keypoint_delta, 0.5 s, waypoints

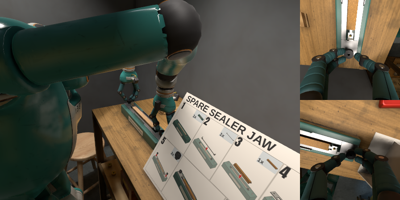R 66 400 596, 1 100 0, 75 -1 -66, 21, tips 0 -19 144, 12 19 146, -12 19 146. L -90 397 867, 0 100 0, -86 0 -52, 20, tips 0 19 144, 12 -19 146, -12 -17 146. Base. Camera 486, 2 42 91, 100 -5 0

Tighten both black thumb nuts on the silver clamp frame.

R500501498489500455510500545t500498501i500502500m500502500 L502501501543501470458501526t500505501i500495501m500494501 B500500500
